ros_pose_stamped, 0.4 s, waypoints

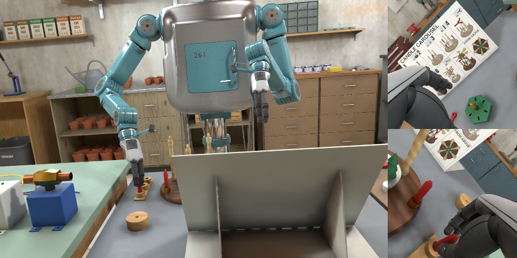R 432 -260 62, 0 0 -100, 96 29 0, 14, tips 15 32 124, 21 62 125, 4 61 126. L 374 143 243, 0 0 -100, -100 0 0, 96, tips 15 12 123, 21 -106 124, 4 -106 125. Base. Camera 1400 2 469, -97 -7 -25, -5 100 -8
right_pose: {position: {x: 0.4320, y: -0.2597, z: 0.0619}, orientation: {x: 0.598, y: 0.802, z: 0.000, w: 0.003}}
right_gripper: {position: 0.0144}
right_thumb: {thumb_x: 0.0153, thumb_y: 0.0324, thumb_z: 0.1242}
right_index: {index_x: 0.0210, index_y: 0.0623, index_z: 0.1250}
right_middle: {middle_x: 0.0043, middle_y: 0.0613, middle_z: 0.1257}
left_pose: {position: {x: 0.3737, y: 0.1427, z: 0.2428}, orientation: {x: -0.707, y: 0.707, z: 0.000, w: 0.000}}
left_gripper: {position: 0.0960}
left_thumb: {thumb_x: 0.0152, thumb_y: 0.0120, thumb_z: 0.1231}
left_index: {index_x: 0.0212, index_y: -0.1057, index_z: 0.1242}
left_middle: {middle_x: 0.0041, middle_y: -0.1062, middle_z: 0.1253}
base: {forward: 0.0000, left: 0.0000, turn_left: 0.000}

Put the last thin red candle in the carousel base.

right_pose: {position: {x: 0.4321, y: -0.2596, z: 0.0654}, orientation: {x: 0.598, y: 0.802, z: 0.000, w: 0.003}}
right_gripper: {position: 0.0039}
right_thumb: {thumb_x: 0.0155, thumb_y: 0.0355, thumb_z: 0.1243}
right_index: {index_x: 0.0210, index_y: 0.0557, index_z: 0.1252}
right_middle: {middle_x: 0.0043, middle_y: 0.0536, middle_z: 0.1251}
